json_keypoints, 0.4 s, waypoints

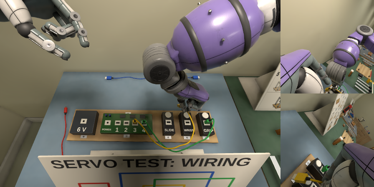R 315 -158 947, -26 -9 -96, 12 -99 6, 0, tips 15 39 125, 16 53 126, 6 45 63, -10 42 56. L 315 113 1199, -53 -63 -57, -77 64 0, 11, tips 15 -28 125, 16 -65 126, 6 -44 74, -10 -40 66. Base. Head 0 59. Camera 137 0 1339, 52 0 -86, 0 -100 0
{"right": {"points": [345.8, -147.4, 1062.4, 313.4, -148.1, 946.4, 315.7, -167.9, 947.6], "thumb": [14.9, 38.7, 125.2], "index": [16.4, 52.8, 126.0], "middle": [6.3, 44.8, 62.9], "ring": [-9.8, 42.0, 56.3]}, "left": {"points": [378.6, 188.9, 1267.5, 303.4, 123.4, 1198.9, 327.5, 103.3, 1198.8], "thumb": [14.7, -28.0, 124.6], "index": [15.6, -65.3, 125.9], "middle": [6.2, -43.7, 74.0], "ring": [-10.2, -40.4, 66.2]}, "base": [0.0, 0.0, 0.000], "head": [0.001, 1.028]}

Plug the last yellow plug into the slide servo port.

{"right": {"points": [362.4, -143.4, 1060.9, 350.8, -142.9, 941.1, 348.3, -163.0, 942.9], "thumb": [15.9, 51.7, 121.3], "index": [18.2, 41.6, 122.4], "middle": [6.3, 44.8, 62.6], "ring": [-9.8, 43.5, 55.5]}, "left": {"points": [378.8, 188.1, 1266.8, 304.1, 122.2, 1198.3, 327.3, 102.8, 1198.2], "thumb": [14.6, -28.1, 124.7], "index": [15.5, -64.3, 125.0], "middle": [6.1, -43.7, 74.2], "ring": [-10.2, -40.4, 66.3]}, "base": [-0.4, 0.2, 0.000], "head": [0.002, 1.013]}
